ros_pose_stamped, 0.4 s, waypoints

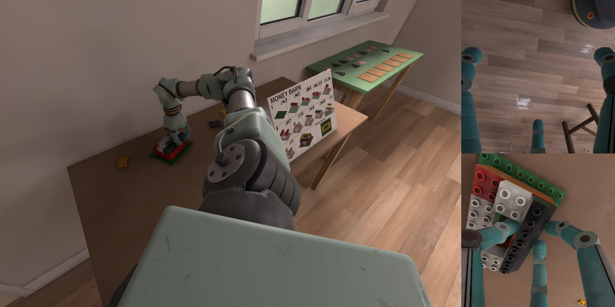R 389 -630 825, 0 0 -100, -95 31 0, 31, tips 0 -38 147, 21 7 149, -8 7 146. L 51 607 1086, 0 0 -100, 0 -100 0, 142, tips 0 82 147, 71 -41 147, -71 -41 147. Base. Head -78 47. Camera 41 -78 1402, 14 -66 -73, -98 -21 0
right_pose: {position: {x: 0.3887, y: -0.6300, z: 0.8247}, orientation: {x: -0.586, y: 0.811, z: 0.001, w: 0.000}}
right_gripper: {position: 0.0308}
right_thumb: {thumb_x: 0.0000, thumb_y: -0.0375, thumb_z: 0.1472}
right_index: {index_x: 0.0209, index_y: 0.0065, index_z: 0.1493}
right_middle: {middle_x: -0.0081, middle_y: 0.0070, middle_z: 0.1463}
left_pose: {position: {x: 0.0508, y: 0.6067, z: 1.0856}, orientation: {x: 1.000, y: -0.001, z: -0.001, w: 0.000}}
left_gripper: {position: 0.1421}
left_thumb: {thumb_x: 0.0000, thumb_y: 0.0820, thumb_z: 0.1466}
left_index: {index_x: 0.0711, index_y: -0.0410, index_z: 0.1465}
left_middle: {middle_x: -0.0711, middle_y: -0.0410, middle_z: 0.1465}
base: {forward: 0.0000, left: 0.0000, turn_left: 0.000}
head: {pan: -1.357, tilt: 0.824}

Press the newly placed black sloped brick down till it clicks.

right_pose: {position: {x: 0.3888, y: -0.6301, z: 0.8243}, orientation: {x: -0.586, y: 0.810, z: 0.000, w: 0.000}}
right_gripper: {position: 0.0454}
right_thumb: {thumb_x: 0.0000, thumb_y: -0.0460, thumb_z: 0.1464}
right_index: {index_x: 0.0187, index_y: 0.0121, index_z: 0.1464}
right_middle: {middle_x: -0.0184, middle_y: 0.0113, middle_z: 0.1469}
left_pose: {position: {x: 0.0509, y: 0.6066, z: 1.0857}, orientation: {x: 1.000, y: -0.001, z: -0.001, w: 0.000}}
base: {forward: 0.0001, left: 0.0000, turn_left: 0.000}
